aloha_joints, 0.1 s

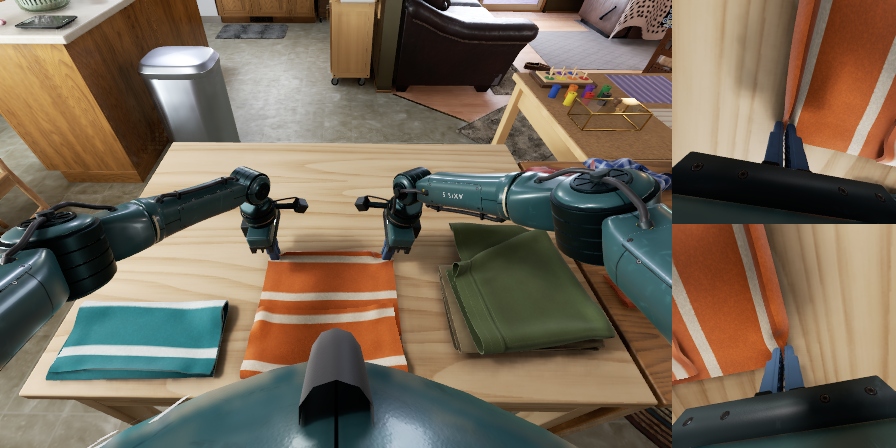R joints 73 13 -114 47 -76 55 -57, 561 -118 816, 0 12 -99, 100 -2 0, 4. L joints 63 17 -86 49 77 -67 -59, 561 143 816, 0 -9 -100, -100 1 0, 4. Torso joints 494. Base. Head 0 48. Camera 107 0 1420, 67 0 -74, 0 -100 0
[1.097, 0.299, -1.509, 0.851, 1.351, -1.170, -1.022, 0.04, 1.282, 0.224, -1.986, 0.824, -1.334, 0.961, -0.992, 0.04, 0.494, 0.000, 0.000, 0.000, 0.001, 0.837]

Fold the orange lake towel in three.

[1.091, 0.301, -1.513, 0.855, 1.346, -1.166, -1.017, 0.05, 1.278, 0.226, -1.990, 0.829, -1.338, 0.955, -0.986, 0.05, 0.493, 0.000, 0.000, 0.000, 0.002, 0.837]
